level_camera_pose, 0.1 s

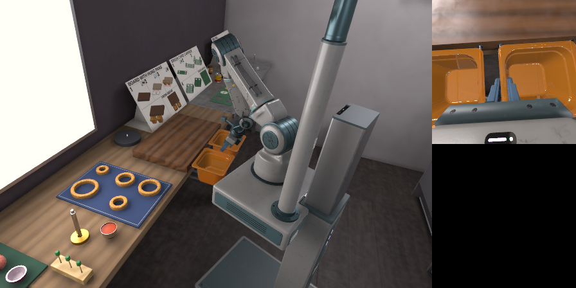R 92 807 1191, -41 89 22, 36 -6 93, 14. Base. Camera 833, 4 55 83, 100 -7 0
R523702548459589522536494593014 B500500500

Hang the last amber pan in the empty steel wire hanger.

R523702548459589522536494593000
